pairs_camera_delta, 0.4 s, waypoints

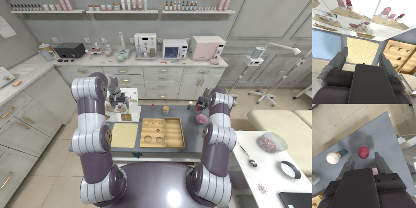R 399 24 928, 9 46 88, 94 25 -23, 63. L -263 21 784, 0 67 74, 100 0 0, 94. Base. Head 0 48. Camera 803, 0 -67 -75

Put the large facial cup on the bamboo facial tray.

R: position x=+3 y=+33 z=+53 rotation rx=+0.1 ry=+0.2 rz=-0.1 | L: position x=+0 y=+0 z=+1
